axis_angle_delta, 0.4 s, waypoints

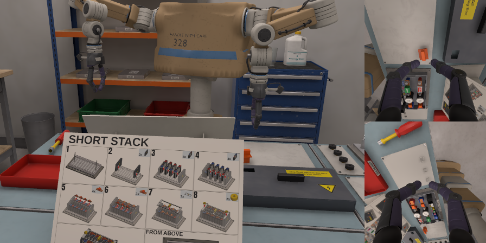R 345 -333 224, 0 1 -100, -100 0 0, 15, tips 0 -16 146, 0 15 146. L 316 320 156, 0 0 -100, 93 37 0, 23, tips 0 20 146, 0 -19 146. Base. Camera 1446 528 537, -87 -38 -32, -40 92 1

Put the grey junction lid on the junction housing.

right position: -0.1 0.1 0.1; rotation: -0.96 0.13 -0.25 0.1; gripper: 1.5; thumb: 0.0 0.0 0.0; index: 0.0 0.0 0.0
left position: -0.1 0.1 0.0; rotation: -0.03 -1.00 0.08 0.1; gripper: 2.3; thumb: 0.0 0.0 0.0; index: 0.0 0.0 0.0
base: 0.6 -2.1 -4.2
